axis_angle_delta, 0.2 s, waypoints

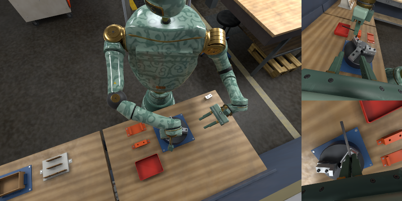R 435 60 134, 0 0 -100, 20 -98 0, 4. L 357 251 196, 38 -78 -49, -90 -43 -1, 42. Base. Camera 649 -25 1029, -45 -4 -89, -6 100 -1

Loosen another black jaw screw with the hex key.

right position: 0.1 -0.1 0.1; rotation: 0.00 0.01 -1.00 2.5; gripper: 0.0
left position: 0.7 0.3 0.5; rotation: 0.46 -0.76 -0.46 8.6; gripper: 4.1
base: 0.0 0.0 0.0
